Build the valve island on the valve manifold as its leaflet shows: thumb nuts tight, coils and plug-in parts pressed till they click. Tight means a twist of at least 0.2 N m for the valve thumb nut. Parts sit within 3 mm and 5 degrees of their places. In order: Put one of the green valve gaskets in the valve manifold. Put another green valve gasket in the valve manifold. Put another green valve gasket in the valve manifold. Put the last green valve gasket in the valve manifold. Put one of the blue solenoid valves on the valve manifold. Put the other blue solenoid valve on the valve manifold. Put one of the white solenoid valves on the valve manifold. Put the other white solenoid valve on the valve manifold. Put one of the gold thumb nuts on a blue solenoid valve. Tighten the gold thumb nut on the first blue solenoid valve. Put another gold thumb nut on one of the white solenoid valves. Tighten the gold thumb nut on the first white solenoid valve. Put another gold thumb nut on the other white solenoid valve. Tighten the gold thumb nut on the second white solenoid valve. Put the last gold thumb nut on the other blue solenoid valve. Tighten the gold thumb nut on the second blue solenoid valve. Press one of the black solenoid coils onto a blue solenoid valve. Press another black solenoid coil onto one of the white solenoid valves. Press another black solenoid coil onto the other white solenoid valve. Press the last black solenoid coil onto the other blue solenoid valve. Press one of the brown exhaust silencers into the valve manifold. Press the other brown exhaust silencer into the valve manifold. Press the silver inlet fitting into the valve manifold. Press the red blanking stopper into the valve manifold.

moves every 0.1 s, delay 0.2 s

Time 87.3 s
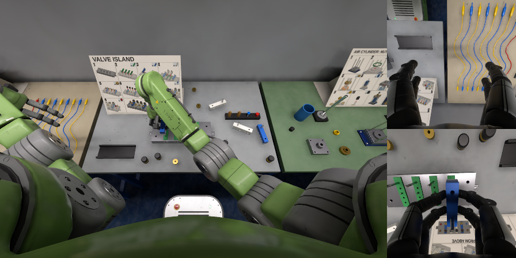C562 R465663340501600500400501500015t518486646i518517646m482516646r482485646e515614283 L356626325500600500400500501126t518574647i518426647m482426647r482574647e412589278 E500562

Rt500529484i500457472
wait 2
R501499498500499500500
R502500498501497500500
R503501498501497500500
R502501498
R501502499
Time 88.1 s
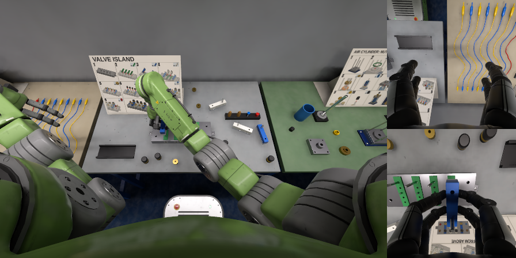C562 R465663340501600501400501498015t518486646i518517646m482516646r482485646e515615283 L356626325500600500400500501126t518574647i518426647m482426647r482574647e412589278 E500562

R501504499
R501504499
R501504499
R501504499500499500500
R501505499i499456471r499540475
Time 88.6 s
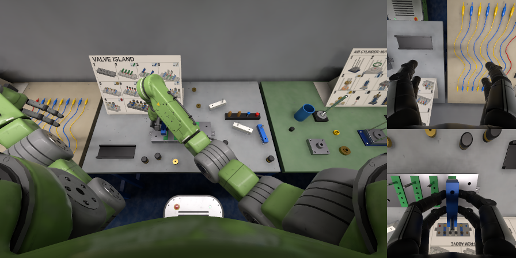C562 R466665340501600501400501497015t518486646i518517646m482516646r482485646e516616282 L356626325500600500400500501126t518574647i518426647m482426647r482574647e412589278 E500562

R501505499
R502504499
R501504499
R501505498
R502505498
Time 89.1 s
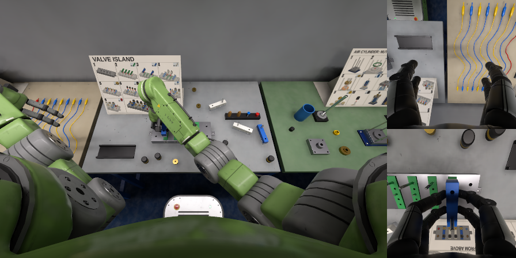C562 R465668340501600501400501496015t518486646i518517646m482516646r482485646e516617282 L356626325500600500400500501126t518574647i518426647m482426647r482574647e412589278 E500562

R502504499
R502504499
R502505499
R502505499
R501505499
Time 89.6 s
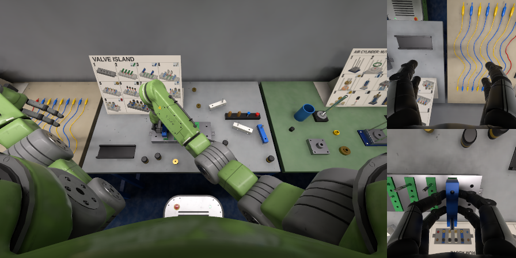C562 R466671340501600501400501496015t518486646i518517646m482516646r482485646e516618282 L356626325500600500400500501126t518574647i518426647m482426647r482574647e412589278 E500562

R501504499
R501504499
R502504499
R502505499
R502505499
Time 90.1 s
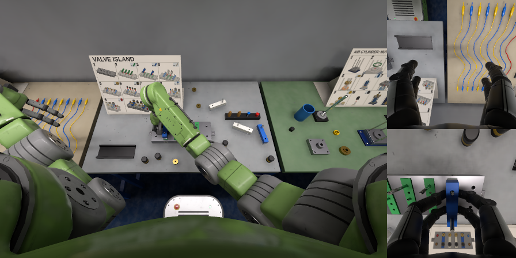C562 R465674340501600501400501496015t518486646i518517646m482516646r482485646e516619282 L356626325500600500400500501126t518574647i518426647m482426647r482574647e412589278 E500562

R501504499
R501505499
R501499499500500500500
hold
hold
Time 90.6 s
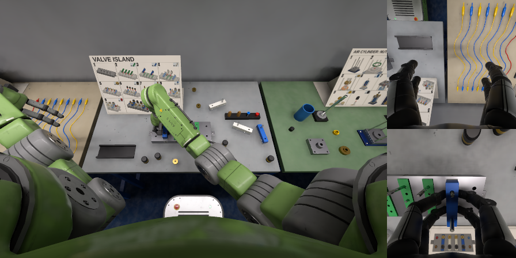C562 R465676341501600501400501496015t518486646i518517646m482516646r482485646e516620283 L356625325500600500400500501126t518574647i518426647m482426647r482574647e412589278 E500562

hold
R502499498
hold
hold
hold
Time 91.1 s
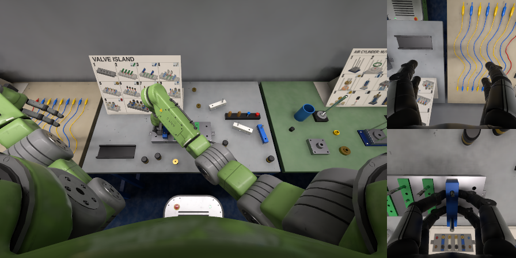C562 R466676340501600501400501496015t518486646i518517646m482516646r482485646e516620282 L356626325500600500400500501126t518574647i518426647m482426647r482574647e412589278 E500562

Rt500523488i499465480m499466481r499532483
Rt500508497i500487495m500487495r500512496
Rt500499500i500500501m500500501r500500501
R502499499t500499500i500501500m500501500r500499500
R502493499t500499500i500501500m500501500r500499500
R501485499t500498499i500501499m500501499r500499499
R502472499t500494500i500504499m500504499r500495499
R506465499t500493501i500506500m500506500r500492500
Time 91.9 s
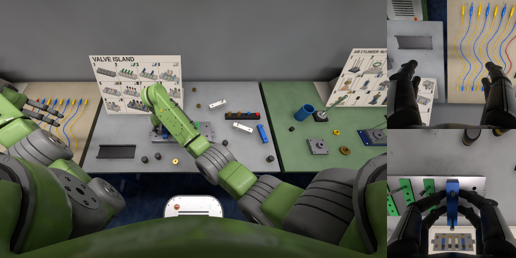C562 R466675340501600501400501496021t518484646i518520647m482519647r482483647e517620282 L356626325500600500400500501126t518574647i518426647m482426647r482574647e412589278 E500562

R514470502i500504500m500505500r500494500
R523481504t500497500
R537491506500499499500m500501500r500499500
R548497508500498499500
R557500509
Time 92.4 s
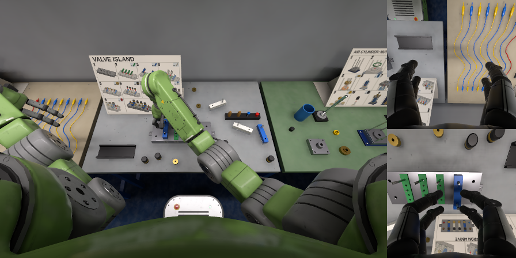C562 R471661341501600502400501496033t518476647i518525646m482524646r482476646e519615282 L356626325500600500400500501126t518574647i518426647m482426647r482574647e412589278 E500562

R562500508500498500500
R564500506
R565501505500498499500
R565501503
R565501501499498499500
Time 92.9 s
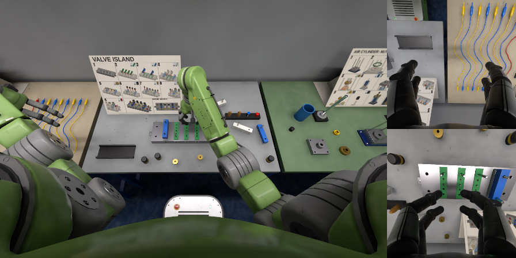C562 R501660346500600502400500493034t518476646i518525646m482525646r482476646e533618277 L356626325500600500400500501126t518574647i518426647m482426647r482574647e412589278 E500562

R566502499499498499500
R566503497500498499500
R566503494
R565503491500499499500
R564504489500498499500
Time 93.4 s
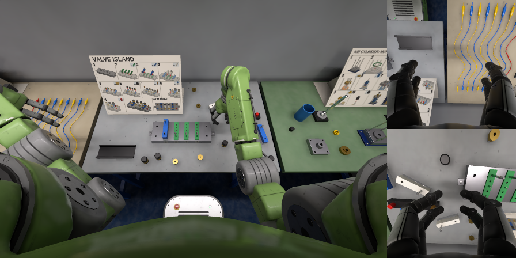C562 R536661346500600501401500489034t518476646i518525646m482525646r482476646e546619272 L355626325500600500400500501126t518574647i518426647m482426647r482574647e411589278 E500562

R563505488500498499500
R562507486500498499500
R560508485
R550510486500499499500
R538511488
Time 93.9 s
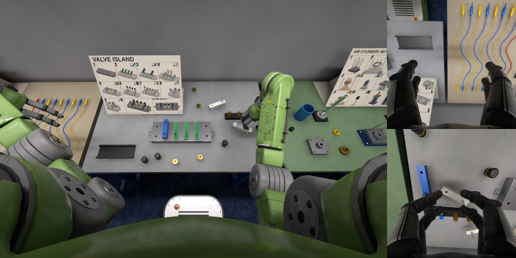C562 R570664341500600502401500486034t518476646i518525646m482525646r482476646e554619267 L355626325500600500400500501126t518574647i518426647m482426647r482574647e411589278 E500562

R523510493500499499500
R511508497
R505505498
R503502499500500499500
hold
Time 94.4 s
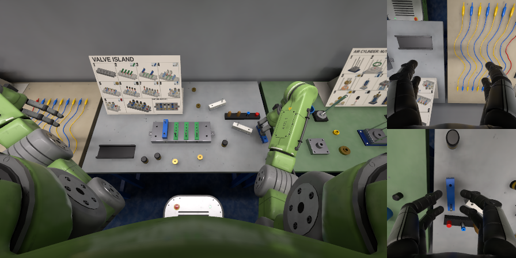C562 R587669336500600502401500484034t518476646i518525646m482525646r482476646e558621266 L355625325500600500400500501126t518574647i518426647m482426647r482574647e411589278 E500562

hold
R501500498
hold
hold
hold
